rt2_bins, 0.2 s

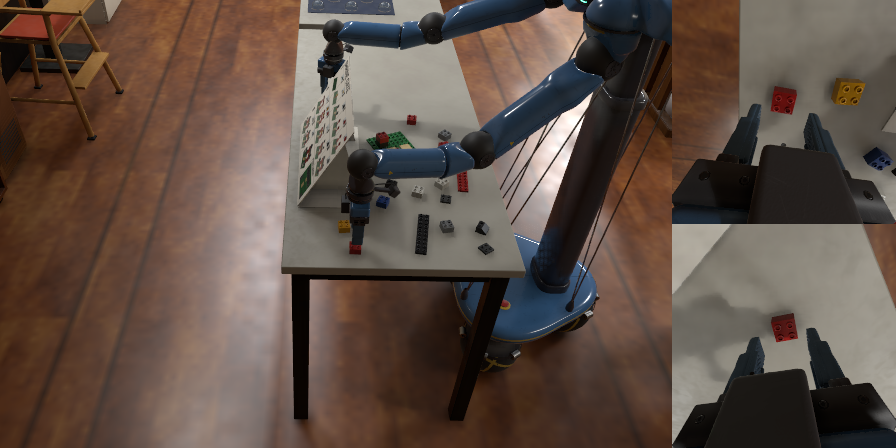R 719 -308 62, 0 0 -100, 88 -47 -1, 52. L 661 408 66, 0 0 -100, -2 -100 0, 52. Base. Camera 777 1619 1203, -4 -74 -67, -100 2 4

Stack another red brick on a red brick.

0 128 128 113 128 128 128 115 128 128 113 128 128 128 113 128 128 128
